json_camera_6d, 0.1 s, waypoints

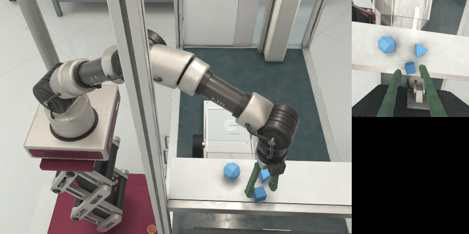R 229 192 924, 5 66 75, 96 -23 14, 52. Camera 1232, -3 -61 -79
{"arm": {"position": [0.229, 0.192, 0.924], "rotation": [-0.268, -0.717, 0.643, 0.962, -0.233, 0.142], "gripper": 0.052}}

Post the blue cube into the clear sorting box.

{"arm": {"position": [0.229, 0.203, 0.936], "rotation": [-0.269, -0.715, 0.645, 0.962, -0.234, 0.141], "gripper": 0.052}}
